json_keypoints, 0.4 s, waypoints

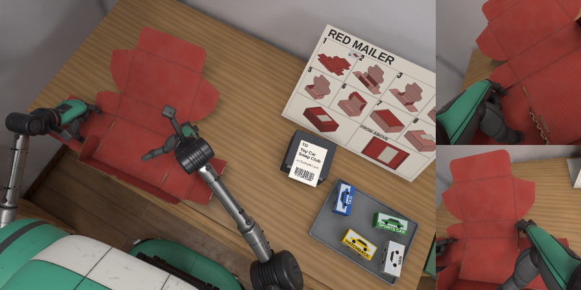R 424 176 118, -27 68 -68, 85 -16 -50, 96, tips 15 -36 106, 21 130 107, 4 131 108, -12 131 105, -31 125 83. L 405 427 16, 1 -16 -99, -100 -4 0, 57, tips 15 2 124, 15 -96 125, 6 -44 74, -10 -40 66, -21 -39 60. Base. Camera 200 -77 960, 31 13 -94, 43 -90 2
{"right": {"points": [456.5, 94.6, 199.6, 374.6, 185.5, 146.8, 473.4, 167.0, 88.9], "thumb": [15.1, -36.0, 106.0], "index": [21.2, 130.1, 107.0], "middle": [3.6, 130.7, 107.9], "ring": [-12.4, 130.6, 104.6], "little": [-30.7, 125.2, 83.1]}, "left": {"points": [404.7, 446.2, 134.2, 367.0, 425.2, 15.8, 443.9, 428.4, 15.7], "thumb": [15.0, 2.2, 123.9], "index": [14.9, -95.9, 125.4], "middle": [6.4, -43.6, 74.3], "ring": [-9.7, -40.3, 66.2], "little": [-21.0, -38.8, 59.7]}, "base": [0.0, 0.0, 0.000]}

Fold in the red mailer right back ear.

{"right": {"points": [437.2, 96.5, 190.3, 359.4, 188.1, 132.9, 461.8, 170.0, 81.9], "thumb": [15.3, -36.0, 105.9], "index": [20.9, 129.9, 107.3], "middle": [4.9, 129.9, 108.1], "little": [-30.2, 124.5, 83.9]}, "left": {"points": [401.9, 446.3, 114.0, 372.2, 423.8, -4.2, 434.1, 426.5, -4.0], "thumb": [16.0, -3.8, 124.8], "index": [15.0, -90.7, 126.3], "little": [-21.5, -39.2, 59.4]}, "base": [0.2, 0.0, 0.000]}
